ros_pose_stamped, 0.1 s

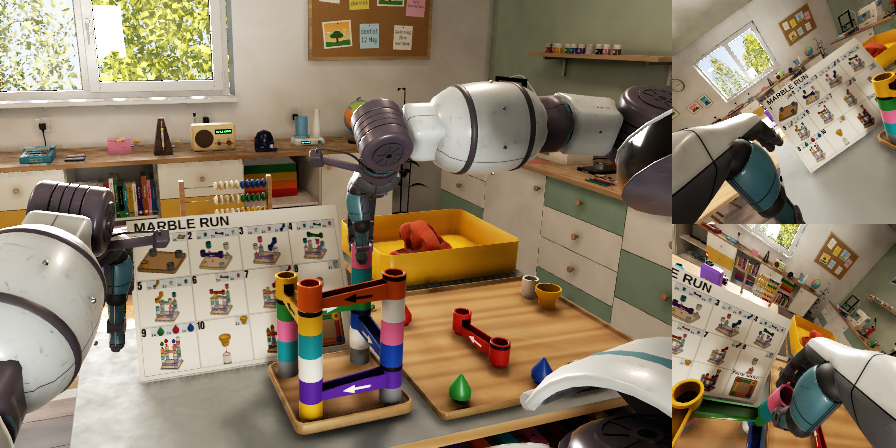R 785 28 241, 1 1 -100, 86 -50 0, 29, tips 21 32 153, 34 81 154, 8 82 155. L 807 445 205, 20 -6 -98, -94 26 -21, 119, tips 22 14 152, 30 -130 154, 6 -130 154. Camera -97 578 604, 83 -47 -29, -49 -87 1
right_pose: {position: {x: 0.7847, y: 0.0278, z: 0.2414}, orientation: {x: -0.867, y: -0.499, z: -0.005, w: 0.003}}
right_gripper: {position: 0.0288}
right_thumb: {thumb_x: 0.0215, thumb_y: 0.0323, thumb_z: 0.1530}
right_index: {index_x: 0.0338, index_y: 0.0807, index_z: 0.1544}
right_middle: {middle_x: 0.0085, middle_y: 0.0822, middle_z: 0.1548}
left_pose: {position: {x: 0.8070, y: 0.4451, z: 0.2053}, orientation: {x: -0.603, y: 0.791, z: -0.084, w: 0.062}}
left_gripper: {position: 0.1190}
left_thumb: {thumb_x: 0.0215, thumb_y: 0.0136, thumb_z: 0.1519}
left_index: {index_x: 0.0299, index_y: -0.1296, index_z: 0.1536}
left_middle: {middle_x: 0.0058, middle_y: -0.1301, middle_z: 0.1545}

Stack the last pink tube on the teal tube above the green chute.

right_pose: {position: {x: 0.7848, y: 0.0279, z: 0.2401}, orientation: {x: -0.867, y: -0.499, z: -0.004, w: 0.003}}
right_gripper: {position: 0.0140}
right_thumb: {thumb_x: 0.0215, thumb_y: 0.0472, thumb_z: 0.1500}
right_index: {index_x: 0.0328, index_y: 0.0747, index_z: 0.1534}
right_middle: {middle_x: 0.0085, middle_y: 0.0742, middle_z: 0.1518}
left_pose: {position: {x: 0.8072, y: 0.4452, z: 0.2051}, orientation: {x: -0.603, y: 0.791, z: -0.084, w: 0.062}}
